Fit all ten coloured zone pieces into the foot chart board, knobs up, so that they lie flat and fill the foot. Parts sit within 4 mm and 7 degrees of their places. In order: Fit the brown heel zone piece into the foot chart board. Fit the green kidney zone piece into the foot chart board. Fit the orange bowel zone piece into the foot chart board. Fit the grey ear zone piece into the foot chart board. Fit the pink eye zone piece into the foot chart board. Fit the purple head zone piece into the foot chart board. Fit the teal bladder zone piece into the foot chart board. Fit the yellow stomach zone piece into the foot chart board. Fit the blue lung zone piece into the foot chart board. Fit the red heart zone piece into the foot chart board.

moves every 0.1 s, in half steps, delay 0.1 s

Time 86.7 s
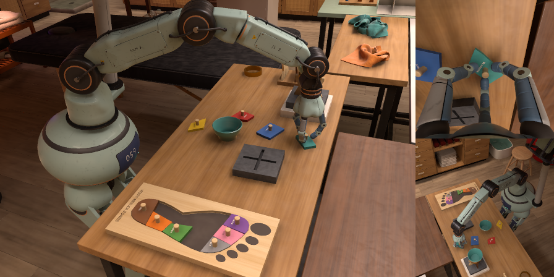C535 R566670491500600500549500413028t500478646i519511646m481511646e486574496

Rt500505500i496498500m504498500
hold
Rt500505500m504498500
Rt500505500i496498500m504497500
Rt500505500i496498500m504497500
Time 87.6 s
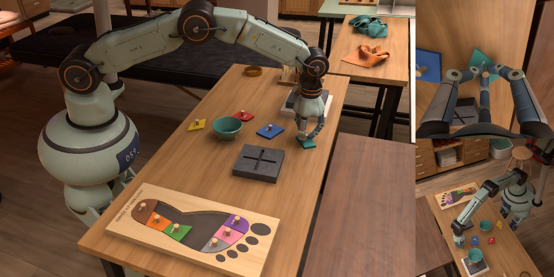C535 R566670491500600500549500413010t500489647i512507647m488507647e486574496

Rt500506496i492495495m509495494
Rt500512493i484491490m516491489
Rt500516491i480489487m520488486
Rt500515492m519489488
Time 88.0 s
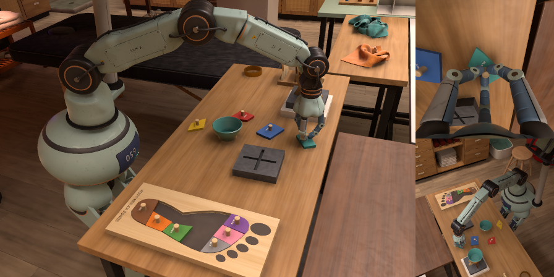C535 R566670491500600500549500413006t500490646i510506646m490506646e486574496

Rt500514492
Ri482489488
Rm519490487
hold
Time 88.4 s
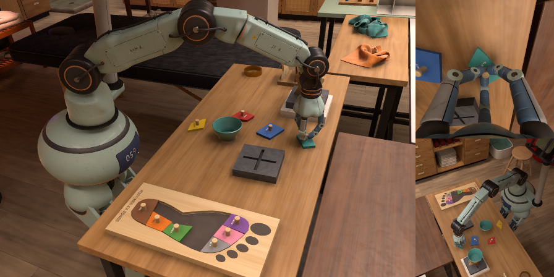C535 R566670491500600500549500413006t500491646i510506646m490505646e486574496

hold
R500496500
R500488500
R499476498
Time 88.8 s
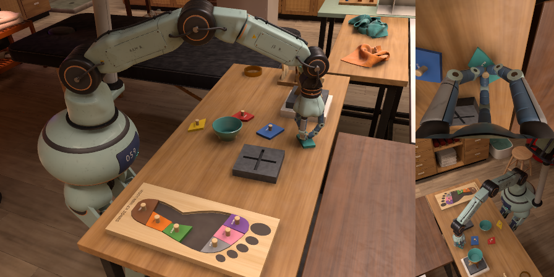C535 R566669491500600500549500413006t500491646i510506646m490505646e486574496

R497464497
R495452497500498500500
R488442495500496500500
R476446487500492500500
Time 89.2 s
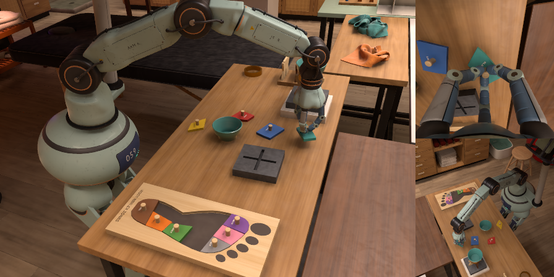C535 R565659490500600500550499413006t500491646i510506646m490505646e483567496

R461456475500490500500
R450472466501488502500
R445486463501488502500
R442498460498488501500
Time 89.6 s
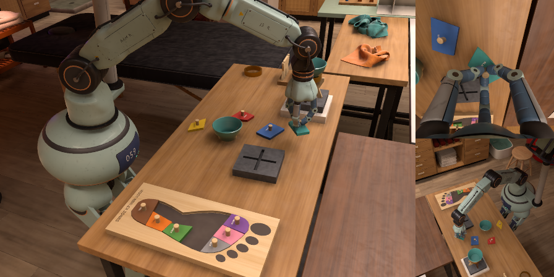C535 R555653483500600500557500418006t500491646i510506646m490505646e476555492

R442500460498486501500
R442498460500486500500
R441498458500488500500m519491488
R441498458500488503500
